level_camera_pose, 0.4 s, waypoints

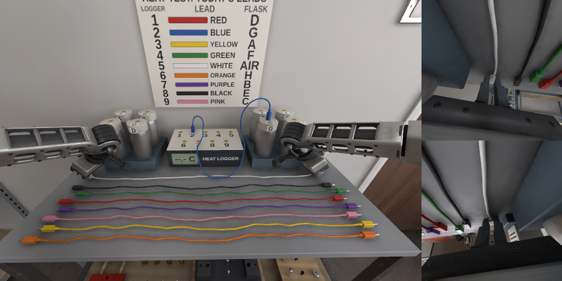R 360 379 413, 63 77 14, -22 0 97, 11. L -412 376 402, -62 76 18, -27 0 -96, 11. Base. Head -3 31. Camera 1196, 0 52 85, 100 0 0
R590595353563577514478500597011 L397594350438576518473500404011 B500500500 E500500

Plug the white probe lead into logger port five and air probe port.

R590594353562577514478500598000 L397593350438577517473500404000 E501500
